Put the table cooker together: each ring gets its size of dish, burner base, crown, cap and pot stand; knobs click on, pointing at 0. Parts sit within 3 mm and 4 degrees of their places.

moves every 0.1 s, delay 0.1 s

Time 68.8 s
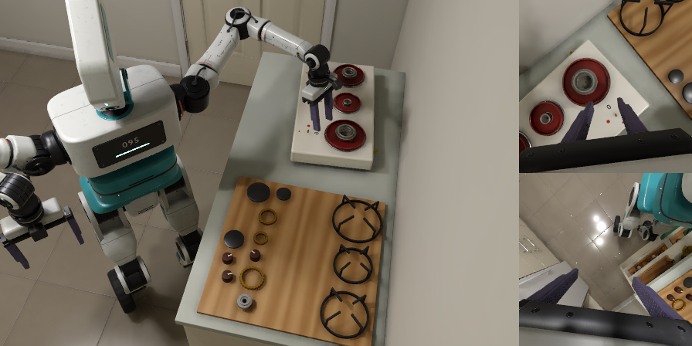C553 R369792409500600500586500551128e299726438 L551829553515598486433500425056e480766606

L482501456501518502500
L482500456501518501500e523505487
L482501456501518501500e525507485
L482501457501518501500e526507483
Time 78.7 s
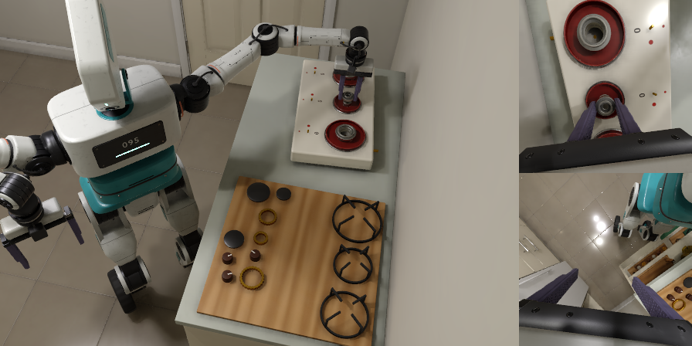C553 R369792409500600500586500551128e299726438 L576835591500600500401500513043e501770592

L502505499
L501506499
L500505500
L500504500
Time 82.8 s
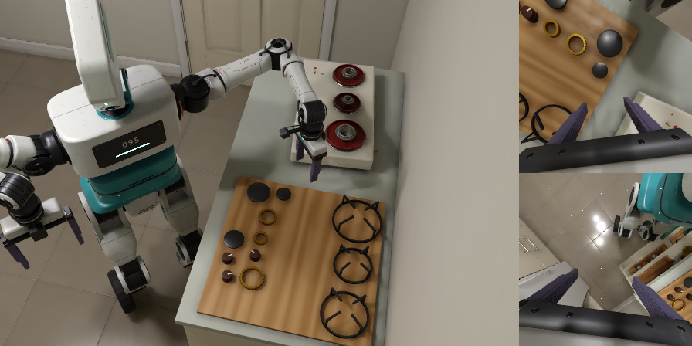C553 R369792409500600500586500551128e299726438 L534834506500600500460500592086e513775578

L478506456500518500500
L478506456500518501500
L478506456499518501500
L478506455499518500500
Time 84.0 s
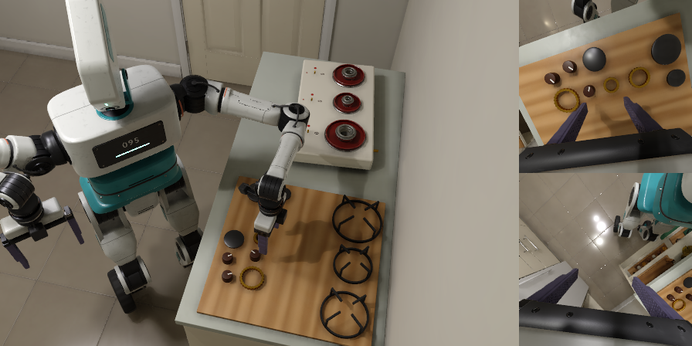C553 R369792409500600500586500551128e299726438 L505842448500600501537500593086e522788517

L479507459499511500500
L483506465499509500500
L488506474499506500500
L492506482
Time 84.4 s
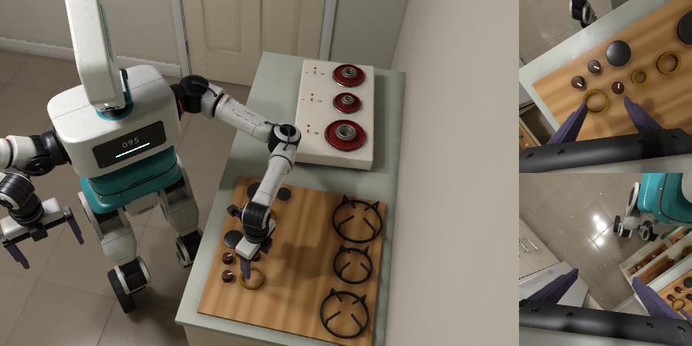C553 R369792409500600500586500551128e299726438 L495845429500600501554500584086e515789499

L496504491
hold
hold
hold
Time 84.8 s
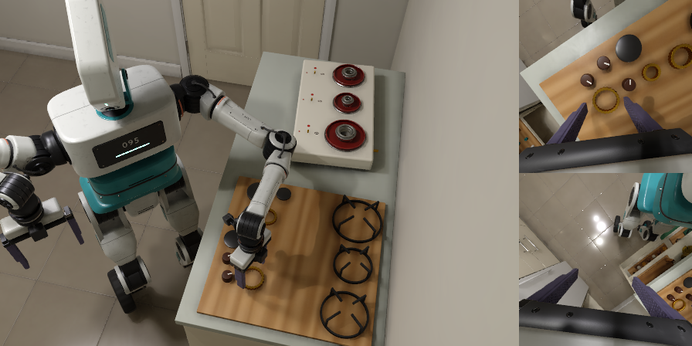C553 R369792409500600500586500551128e299726438 L492847423500600500557500582086e512789495

L501507500
L501514499
L501517500500500499500
L501515500
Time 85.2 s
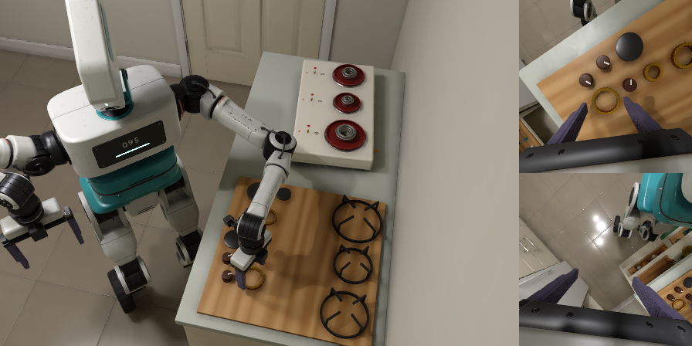C553 R369792409500600500586500551128e299727438 L492849423500600500557500582086e512791495

L501511500
L500508500
L500505500
hold
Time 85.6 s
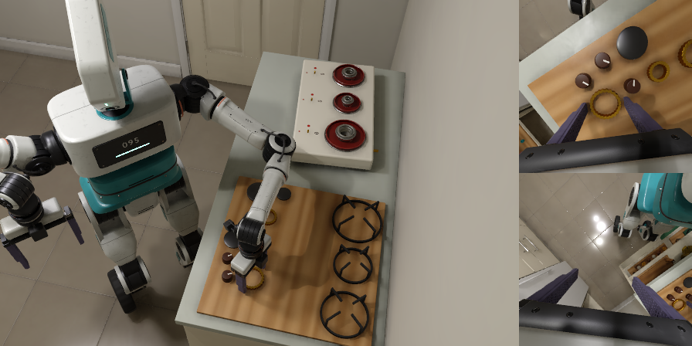C553 R369792409500600500586500551128e299727438 L493856423501600500557500582086e512793495

L500501500
L500501500500500500480
hold
hold
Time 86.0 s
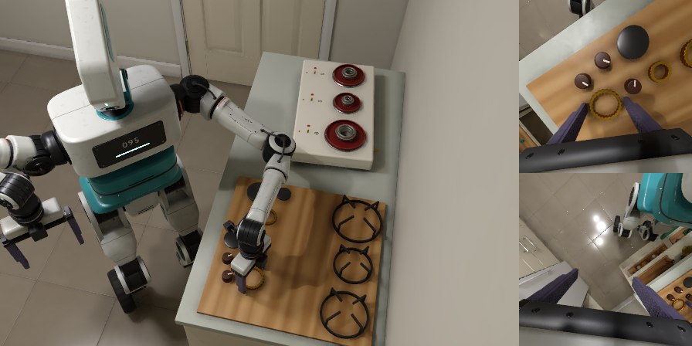C553 R369792409500600500586500551128e299727438 L493856423501600500557500582086e512793496

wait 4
L500500500500500500492
hold
hold
L500491500
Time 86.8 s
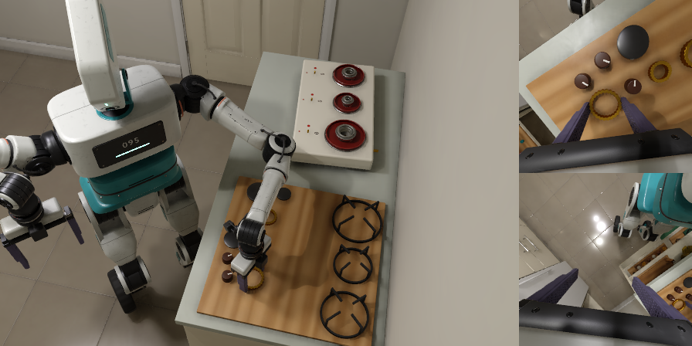C553 R369792409500600500586500551128e299727438 L493856423501600500557500582074e512793496

L501481502
L505474510500499500500
L511472519500498500500
L518478530500495500500
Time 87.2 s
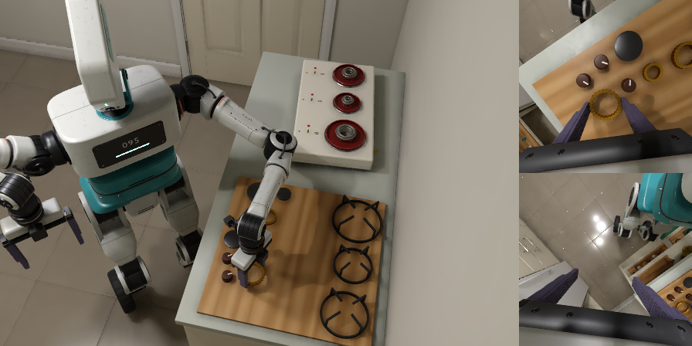C553 R369792409500600500586500551128e299727438 L493851424501600500557500582073e513790497

L523485539500491501500
L526489543501489501500
L526491544501489500500
L526491543501489500500
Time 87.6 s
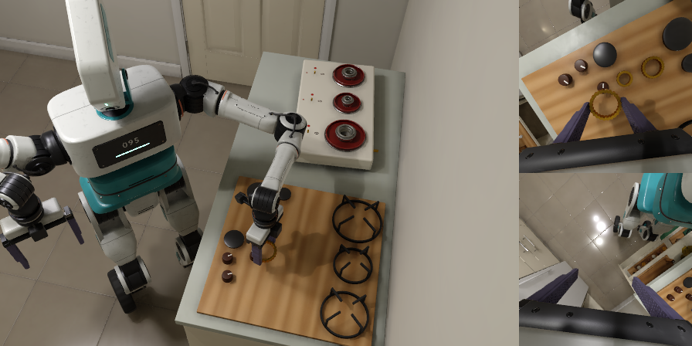C553 R369792409500600500586500551128e299727438 L503842440500600499546501589073e521787513

L526491543501488500500
L526490544501487500500
L526491544501486501500
L526491543501486501500
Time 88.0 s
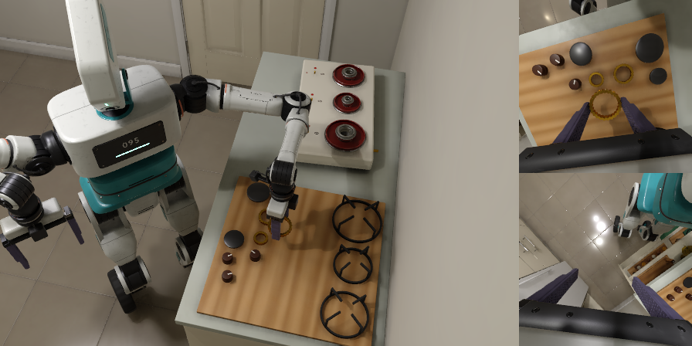C553 R369792409500600500586500551128e299727438 L514838457501600499532500595073e525785533

L526491543501486500500
L526491543500486500500
L526491543500486500500
L526492543501486500500
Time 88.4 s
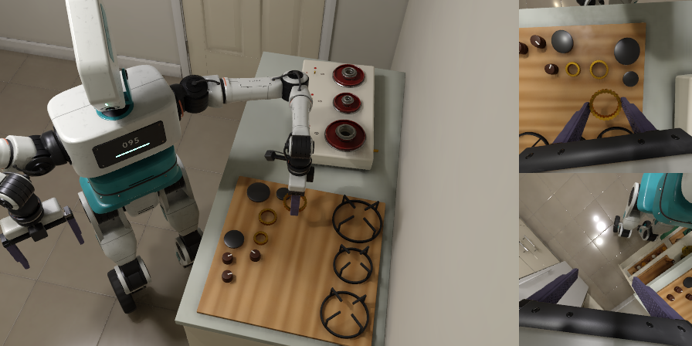C553 R369792409500600500586500551128e299727438 L527834479500600499508501600073e523781553

L526494544501486500500
L527496544500485500500
L526496544500485500500
L526496544501486500500
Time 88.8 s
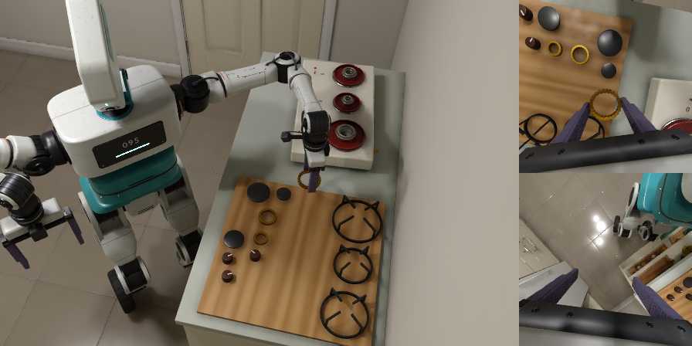C553 R369792409500600500586500551128e299727438 L539831498500600499485501599073e518778570

L527496543501486499500
L527496543500486499500
L526496544500487500500
L526496544501488500500e489498515
